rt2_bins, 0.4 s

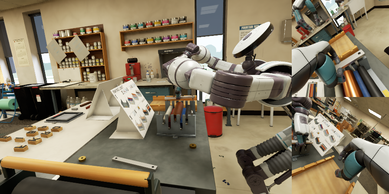R 647 -168 258, 21 14 -97, 81 53 25, 36, tips 21 30 153, 30 86 154, 6 86 154. L 604 100 121, -1 -6 -100, 0 100 -6, 7, tips 25 -38 133, 27 -74 135, 9 -56 79. Base. Camera 495 1222 401, 28 -93 -22, -96 -27 -8

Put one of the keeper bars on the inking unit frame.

0 128 128 128 128 128 128 178 128 128 128 128 128 128 128 128 128 128 129 124 128 128 128 255 128 128 128 128 128 128 128 128 128 128 128 128
